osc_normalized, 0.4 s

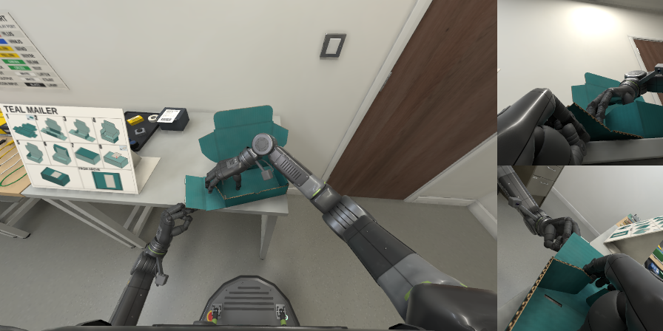R 429 93 879, -6 23 -97, -25 94 24, 88, tips 15 -5 125, 21 98 125, 4 99 125, -13 99 122, -27 95 107. L 357 193 853, 67 -74 -10, -32 -16 -94, 0, tips 21 -44 80, 17 -48 125, 7 -43 74, -10 -40 67, -22 -39 60. Base. Camera 90 2 1384, 67 1 -74, 1 -100 0

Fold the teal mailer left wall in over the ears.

[-0.005, 0.000, -0.019, 0.000, 0.000, 0.000, -0.83, 0.000, 0.000, 0.000, 0.000, 0.000, 0.000, 0.000, 0.000, 0.000, 0.000, 0.000, 0.000, 0.000, 0.000, 0.000, -0.005, 0.000, 0.002, 0.000, 0.000, 0.000, 1.00, 0.000, 0.000, 0.000, 0.000, 0.000, 0.000, 0.000, 0.000, 0.000, 0.000, 0.000, 0.000, 0.000, 0.000, 0.000, 0.000, 0.000, 0.000]
